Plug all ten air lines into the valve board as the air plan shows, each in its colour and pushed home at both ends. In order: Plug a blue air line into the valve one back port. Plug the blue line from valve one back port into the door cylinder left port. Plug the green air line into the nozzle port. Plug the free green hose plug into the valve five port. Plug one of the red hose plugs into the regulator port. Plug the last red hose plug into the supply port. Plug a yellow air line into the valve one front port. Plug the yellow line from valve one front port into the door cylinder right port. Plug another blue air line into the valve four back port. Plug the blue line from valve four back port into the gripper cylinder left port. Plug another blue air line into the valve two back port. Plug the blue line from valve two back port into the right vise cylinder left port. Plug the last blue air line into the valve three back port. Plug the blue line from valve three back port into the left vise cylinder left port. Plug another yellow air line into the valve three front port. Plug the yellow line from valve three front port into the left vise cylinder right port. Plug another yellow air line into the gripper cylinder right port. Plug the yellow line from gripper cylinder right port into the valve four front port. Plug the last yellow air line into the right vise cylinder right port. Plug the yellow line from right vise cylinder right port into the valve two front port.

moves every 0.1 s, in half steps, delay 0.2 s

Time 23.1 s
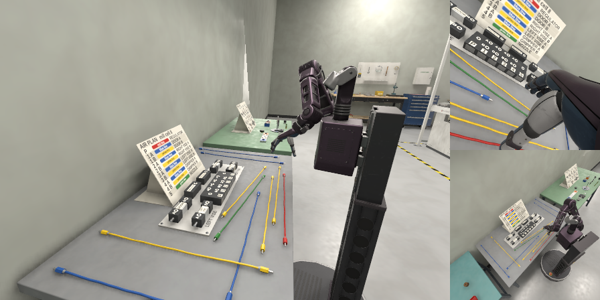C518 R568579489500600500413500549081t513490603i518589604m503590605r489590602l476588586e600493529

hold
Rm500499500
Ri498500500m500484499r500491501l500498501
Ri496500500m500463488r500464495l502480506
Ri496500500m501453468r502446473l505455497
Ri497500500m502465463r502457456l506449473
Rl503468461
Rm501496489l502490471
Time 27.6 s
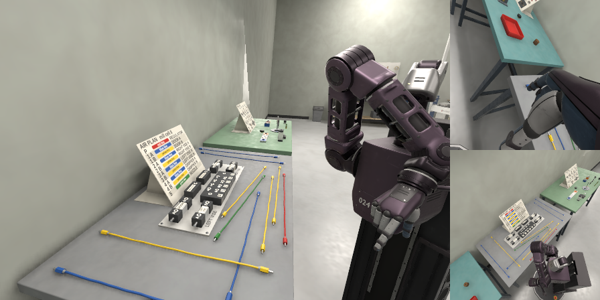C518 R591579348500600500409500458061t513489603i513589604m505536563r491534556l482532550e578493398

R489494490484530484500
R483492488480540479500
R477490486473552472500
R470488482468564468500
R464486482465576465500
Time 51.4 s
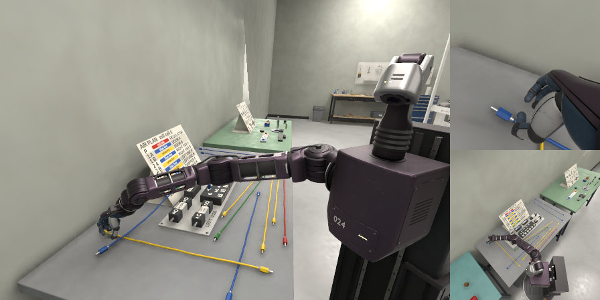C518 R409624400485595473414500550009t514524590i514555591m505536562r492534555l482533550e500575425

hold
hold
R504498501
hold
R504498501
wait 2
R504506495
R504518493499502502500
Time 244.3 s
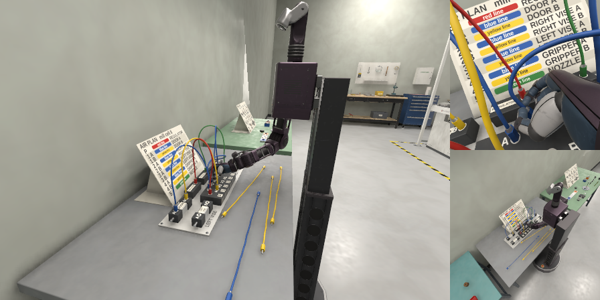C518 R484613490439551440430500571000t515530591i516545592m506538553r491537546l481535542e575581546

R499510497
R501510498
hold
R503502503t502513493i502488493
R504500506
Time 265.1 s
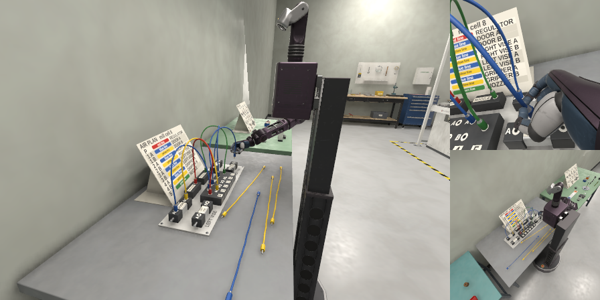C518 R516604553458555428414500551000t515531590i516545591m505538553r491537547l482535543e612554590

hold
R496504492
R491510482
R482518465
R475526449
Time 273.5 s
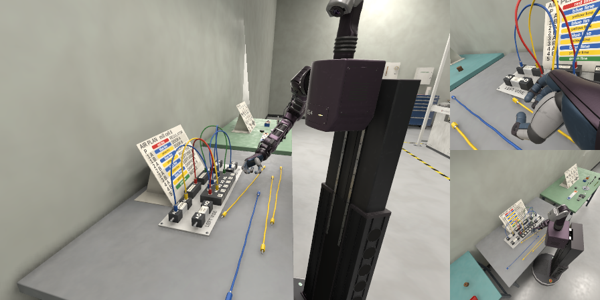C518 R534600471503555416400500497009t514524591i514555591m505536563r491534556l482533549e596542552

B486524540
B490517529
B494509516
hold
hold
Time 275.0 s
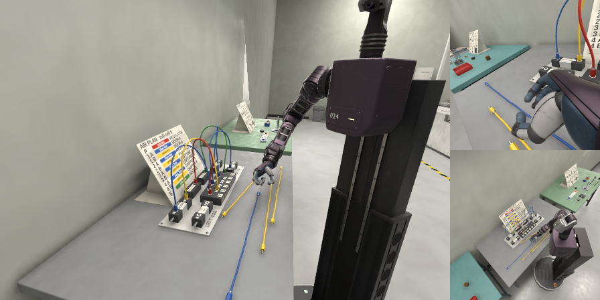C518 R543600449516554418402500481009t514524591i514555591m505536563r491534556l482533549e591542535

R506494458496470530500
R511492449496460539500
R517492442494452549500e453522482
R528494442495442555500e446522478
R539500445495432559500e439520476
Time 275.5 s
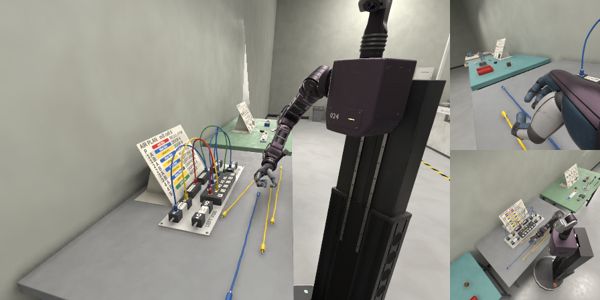C518 R545599440521557420411477460009t514524591i514555591m505536563r491534556l482533549e585545533

R548508457496424562500
R553520473500416565500
R554534497503410566500
R549548524508406564500
R538560552514402561500
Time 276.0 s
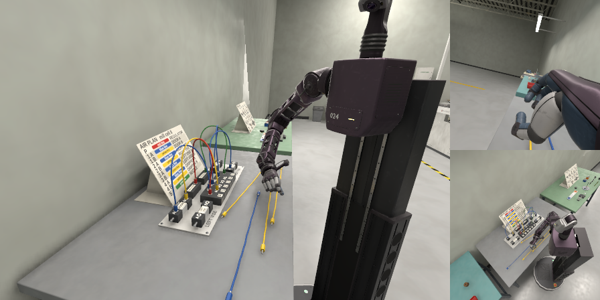C518 R556601431533569435471442424009t514524591i514555591m505536563r491534556l482533549e570550527

R519566578519404557500e425476478
R497566600525408551500e427468478
R474562616530412544500e435464481
R457552623534420538500e444466484
R445538621536428533500e454466487
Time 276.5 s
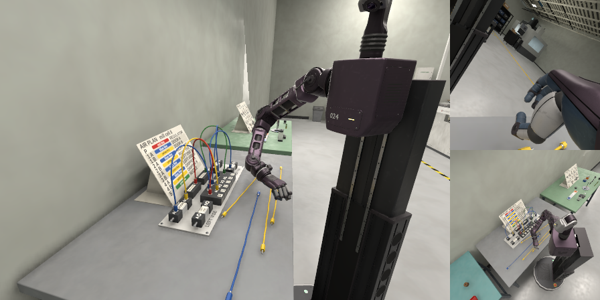C518 R561617448531591474558460430009t514524591i514555591m505536563r491534556l482533549e552546522

R442524613535440528500e465468493
R441512603532450523500e471472493
R450506582528462518500e477478494
R462500559522474511500e483484494
R476498534515484507500
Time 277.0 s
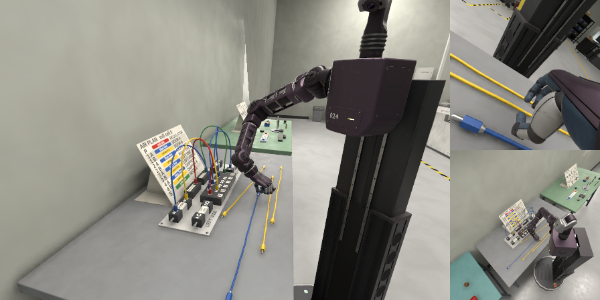C518 R547625477511599511593493464009t514524591i514555591m505536563r491534556l482533549e542538519

hold
hold
hold
hold
hold
hold
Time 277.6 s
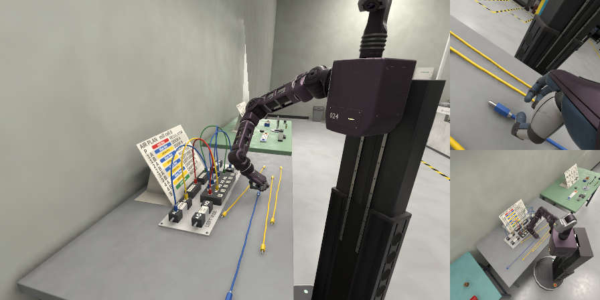C518 R542624484506598520596500473009t514524591i514555591m505536563r491534556l482533549e540536518

R503498499
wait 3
R501510503
R503520505
R502532507
R501540509
R502538507501502503500
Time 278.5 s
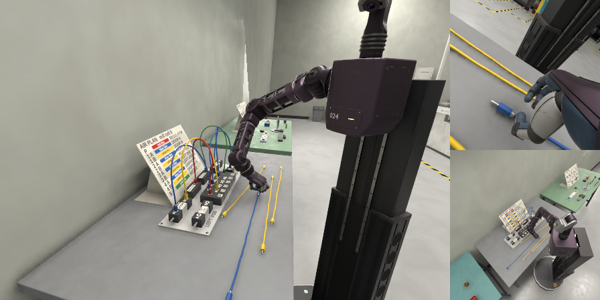C518 R543627485506598520596500473009t514524591i514555591m505536563r491534556l482533549e540537518

R501530504
R502518501
R503510499500500500500
hold
R501502498
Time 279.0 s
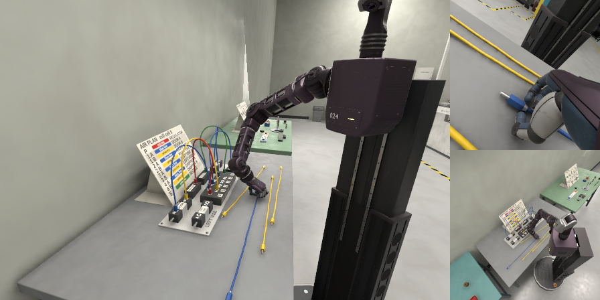C518 R543634486505598520596501472009t514524591i514555591m505536563r491534556l482533549e540541515

Rt500504500i500495500
hold
R501500498t500504500i501495500
Ri501495500
Rt500499499i500499499
Rt500503498i500496497m500500498r500500498l501500499
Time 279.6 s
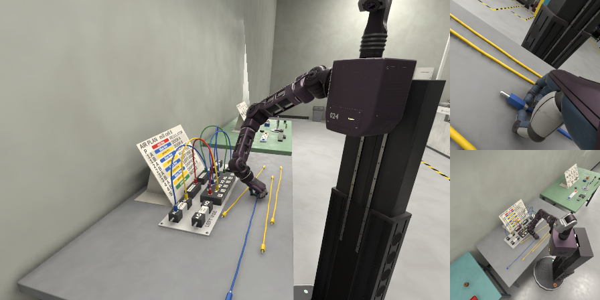C518 R543635486505598520596500472004t515527590i515551592m505536563r491534556l482533549e540541515

Rt501508496i502492495m500500497l501500498
Rt501509496i502491496r500500497
Rt501506498i501494498m500500497l500500498
Rt500503500i499497500m500500497r500500498l500500498
Rr500500498
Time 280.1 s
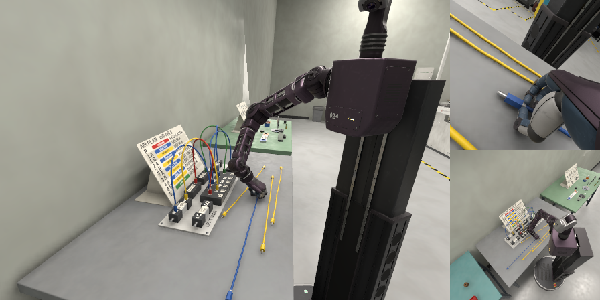C518 R543635486505598520596500472000t515530589i517546589m505536560r491534554l482533548e540542515

Rm500500497r500500498l500500498
Ri501496499r500500498
Rm500500498r500500498l500501498
R501498498t501507497i501493497m500501498r500501498
R501494498t502511495i502490495
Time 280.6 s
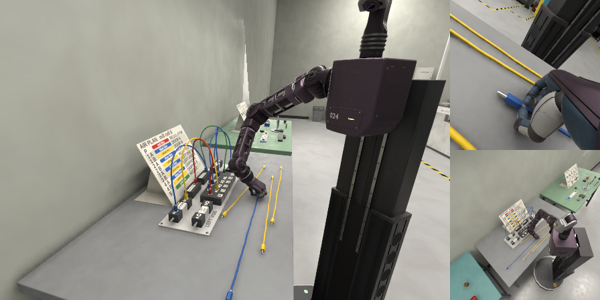C518 R543635486505598520596500472000t515529590i516546591m506536556r492533550l482533545e540541515

R502484501i502490494r500501499l500501499
R501472504497502501500t501512494i502490494m500501499r500501499
R500458513494508506500
R498448525489514513500r500501499
R499446535486520518500
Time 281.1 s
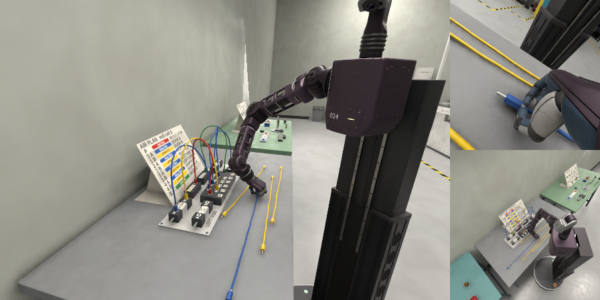C518 R543632486505598520596501472000t515530590i516545591m506537554r492535548l482535543e541539517

R499448542482524522500t502513493i502488493r500501499
R499454542480526523500t502515491i502486491
R497460541477528524500t502512494i502489494m500500499
R496470537479528525500t502514492i503487492
R494480532480528523500t502517490i503485490
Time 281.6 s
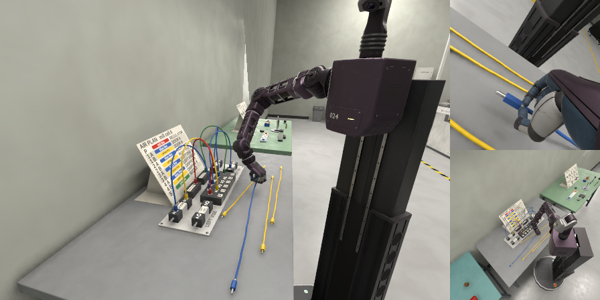C518 R542620495492599507589510456000t515530590i516545591m506538553r492536547l482535543e548523531

R493490527480528523500t502516491i503486491
R491498522480530523500t501512494i502489494l500500499
R487498515484530524500t502515492i503487492
R479494506484530524500t502514492i503488492
R476486496484530524500
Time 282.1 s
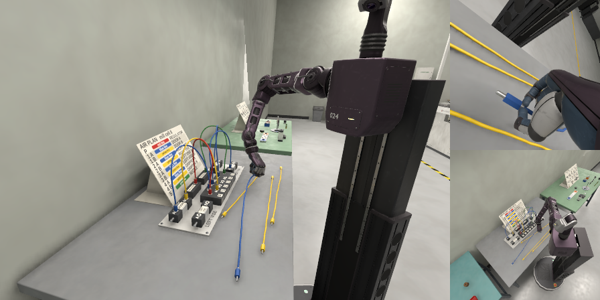C518 R540615502473596494573516434000t515530591i516545591m506538552r492536547l482535543e555510537

R470476488483530526500t502513493i503488493
R464468482485530527500
R459462478486532525500t502515491i503487491
R453460476486532525500t502515492i503487492
R448462479486532525500t502513493i503489493
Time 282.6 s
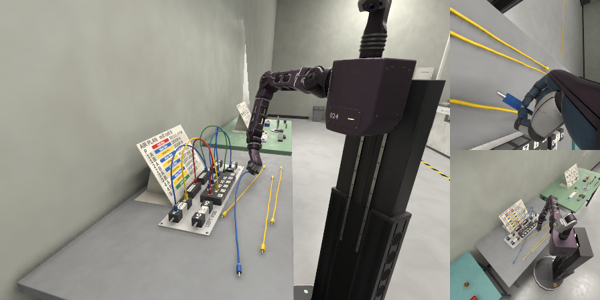C518 R533611502452587491550519415000t514530591i516545592m506538552r492536547l481535542e558505539

R442472483487532525500t502515491i503487491
R437482492488532523500
R433490499488534523500
R427498505488536523500i503487492
R422506512489536522500i503486491
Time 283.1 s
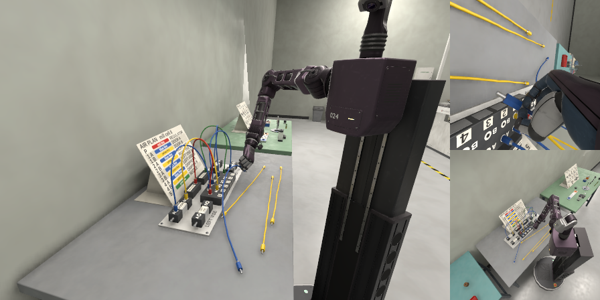C518 R519603498435576498522516404000t514530591i516545592m506538552r492536547l481535542e560504540

R420512518489534522500t503518489i504484489
R418516519489534522500t503520487i504483487
R417520521491534522500t504522485i505481485l500500501
R429518519492530518500t504524483i505479483
R444514515493524515500t504524482i505479482e468532475
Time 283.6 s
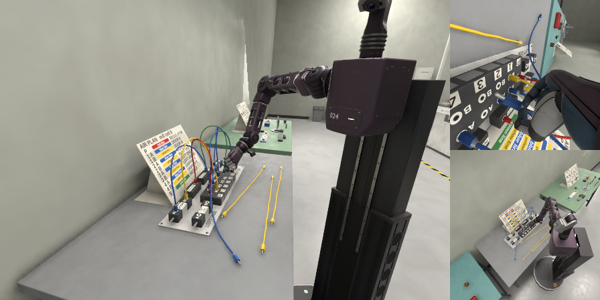C518 R500605502423563511491507401000t514530591i516545592m506538552r492536547l481535542e554512537

R468508508495516509500
R485502501
Rt503521486i504481486l501500499
Rt503517490i503485490m500500499r499501499
R501500498t502513492i502488493
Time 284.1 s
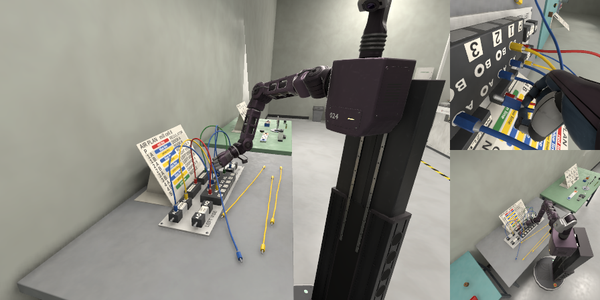C518 R488608506420556522474500404000t514531591i516545592m506538552r492536547l481535543e548519532

hold
Rm500500501
hold
hold
hold
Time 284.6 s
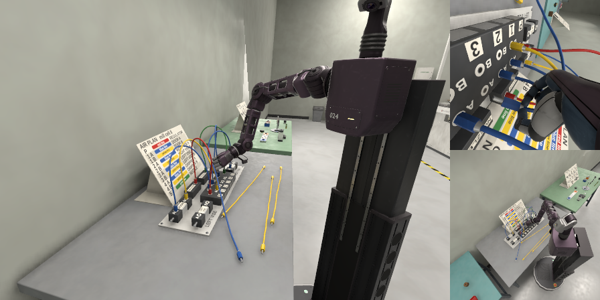C518 R487608506420556522473500404000t514530592i516545592m506538551r491537546l482535542e547519532

R497504495
R492510491
R490516486
R490520486
R493516489
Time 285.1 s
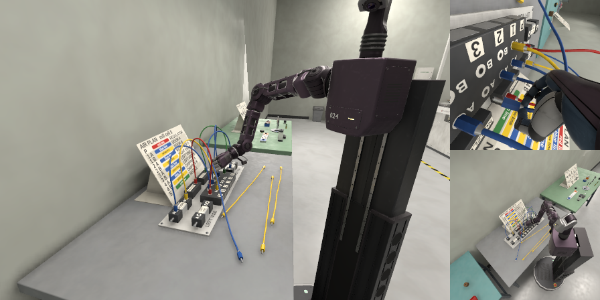C518 R487609505420556522473500404000t514530592i516545592m506538552r491537546l482535542e547520531

R497510495
R499506497
hold
hold
R501500498
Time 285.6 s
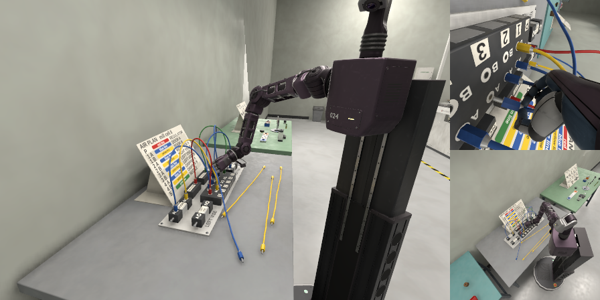C518 R485612504420556522473500404000t514530592i516545592m506538552r491537546l482535542e545523529

Rt503516490i503486490r500500501l500500501
R501502498t503520487i503483487
R501508498t503519488i503484488
R501510498t502514491i502488492r500500499
Rt503515491i503487492r500500499
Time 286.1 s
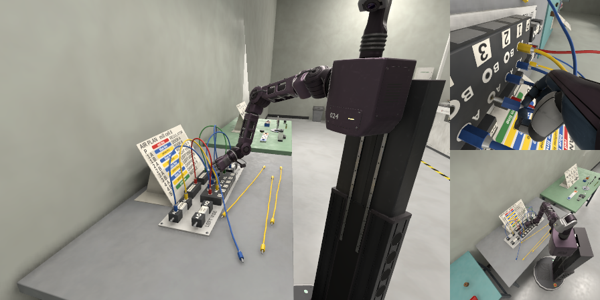C518 R485612504420556522474500404000t514530591i516545592m506538552r491537547l481535543e545523528

R503504499t503517489i503485490
R504502499t503520487i503483488
R508500501t504522485i505481486
R512498502t504524483i505480484
R514498502t505525480i506478481
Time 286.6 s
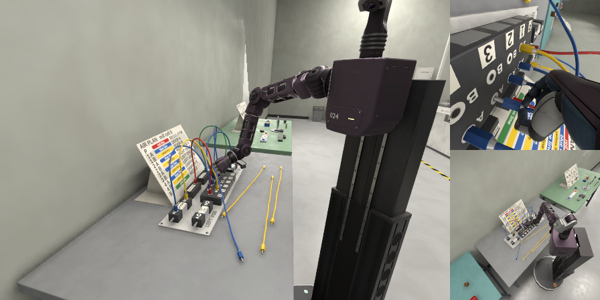C518 R486613504420556522474500404000t514530592i516545592m506538552r491537547l481535543e544524528

R516500503
R516500503
R515500505
R513502504
R510506501
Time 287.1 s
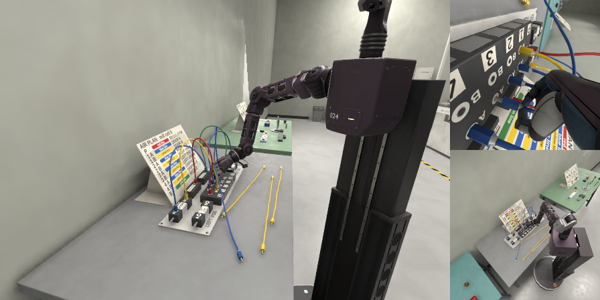C518 R488613504420556522473500404000t514531592i516545592m506538552r491537547l481535543e545523529

R508508501
hold
hold
hold
R506508502t505526479i506476479
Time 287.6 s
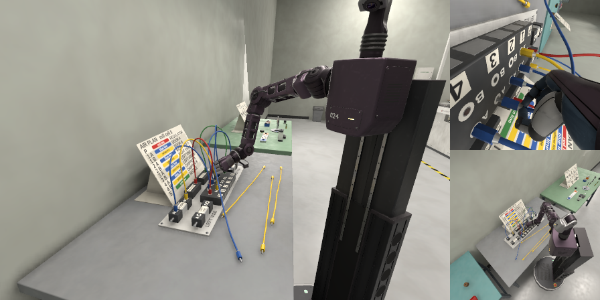C518 R489613505420555522473499404000t514531592i516545592m506538552r491537547l481535543e546523529

R509510505t506527477i507476477
R507514504i507475477
R508516503
R506520502
R506524502
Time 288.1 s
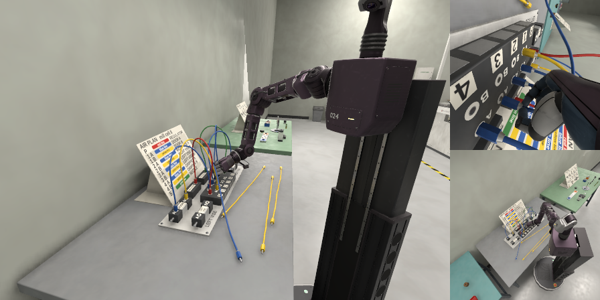C518 R489614505419555522473499404000t514531592i516545592m506538552r491537546l481535543e546524529

hold
R504516501503500497500
hold
hold
R506514502
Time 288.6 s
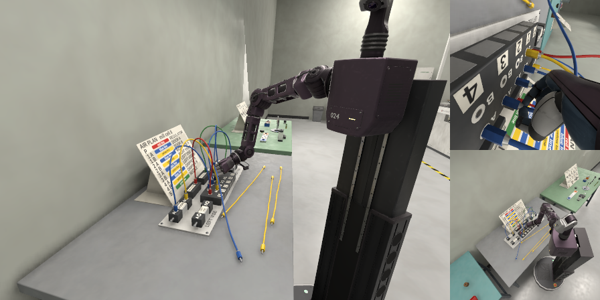C518 R489616505419555522473500404000t514532591i515546592m506538552r491537546l481535543e545526528

R506512502t505524481i506476480m500500501r500499501
R506506502t503513491i503488490m500499504r500500503l500500502
R506502502t501499498i500503498m500498507r500498504l501497504
R506498502t501492500i499509499m500499505r500499505l501497505
Rt501490501i499509500r500499504l501499505
R503494499t500492500i499508500m500500502r500499503l500500503
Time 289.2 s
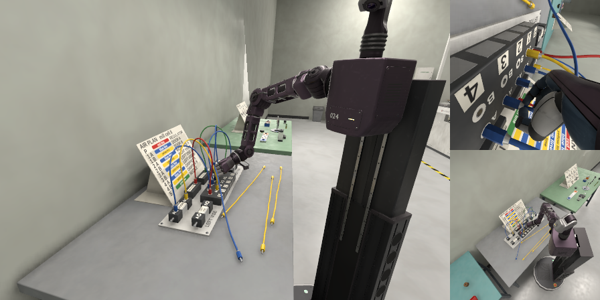C518 R490616506420556522473500404000t514531590i515549591m506536558r491535550l482533546e545525528

R504492495t500497499i500502500m500500504r500500504
R508488494t500500499r500500504l500500501
R523478495r500500505
R539466498i500499500
R555454505r500500501
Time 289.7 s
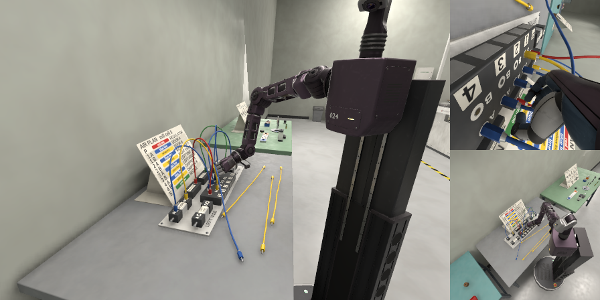C518 R491614506420556523473501404010t515523590i515556591m506536562r491534556l482533550e546524529

R567444514r500500499
R573440520r500500498
R573440522
R563448519r500500498
R546462513
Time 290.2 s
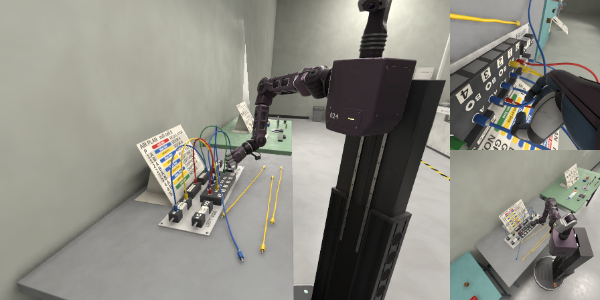C518 R506602509420556523473501404010t515523590i515555591m506536562r491534557l482533550e555513537

R527478507
R511490504
hold
hold
hold
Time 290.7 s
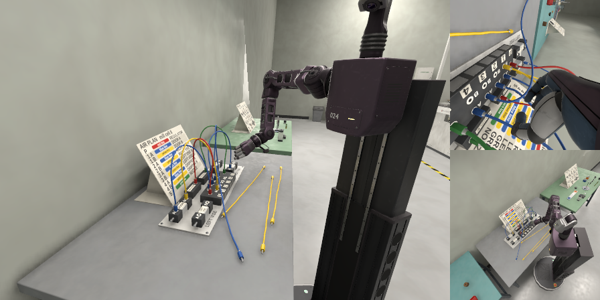C518 R515595512420556522473501404010t515523590i515555591m506536562r491534555l482533550e561504541

R499500496
R498504487496496499500
R497512465492490493500
R495522431484482486500
R495534395476474477500
R501544363472466470500
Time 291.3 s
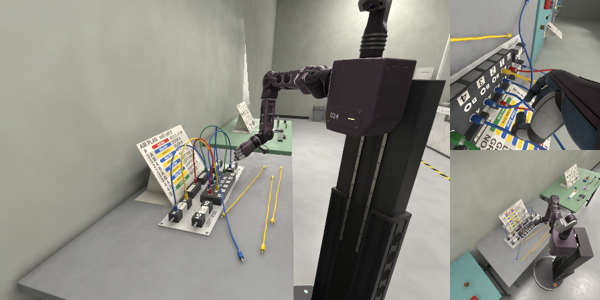C518 R514597508421559517477498403010t515523590i515555591m506536562r491534555l482533550e561505540

R513552340470460463500
R527556317471456455500
R537556310475456449500e448588447
R545554306483460448500e457602438
R549552308491470451500e469612427
